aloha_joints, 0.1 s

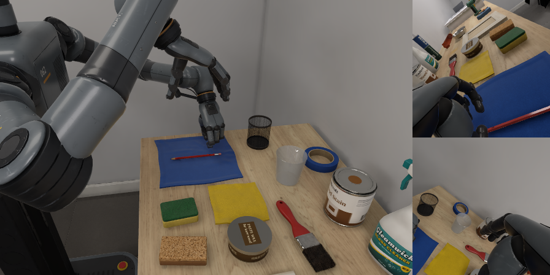R joints 62 76 -25 120 -104 96 -128, 475 -162 345, 0 0 -100, 100 0 0, 96, tips 17 -13 122, 29 106 124, 6 107 125, -18 107 121. L joints 39 43 -45 107 72 -66 -21, 539 42 58, -1 1 -100, -25 97 1, 9, tips 17 -29 107, 26 -64 109, 6 -44 75, -13 -40 67. Torso joints 730. Camera 392 -789 642, 14 82 -55, 99 -16 0
[0.686, 0.752, -0.777, 1.865, 1.257, -1.147, -0.367, 0.09, 0.017, -0.029, 0.107, 0.026, -0.064, 0.109, 0.006, -0.044, 0.075, -0.013, -0.040, 0.067, 1.076, 1.330, -0.434, 2.093, -1.809, 1.680, -2.232, 1.00, 0.017, -0.013, 0.122, 0.029, 0.106, 0.124, 0.006, 0.107, 0.125, -0.018, 0.107, 0.121, 0.730]

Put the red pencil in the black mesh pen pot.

[0.664, 0.727, -0.805, 1.821, 1.238, -1.106, -0.414, 0.10, 0.018, -0.028, 0.107, 0.025, -0.065, 0.109, 0.006, -0.044, 0.075, -0.013, -0.040, 0.067, 1.076, 1.330, -0.434, 2.092, -1.808, 1.679, -2.233, 1.00, 0.017, -0.013, 0.122, 0.029, 0.106, 0.124, 0.006, 0.107, 0.125, -0.018, 0.107, 0.121, 0.730]
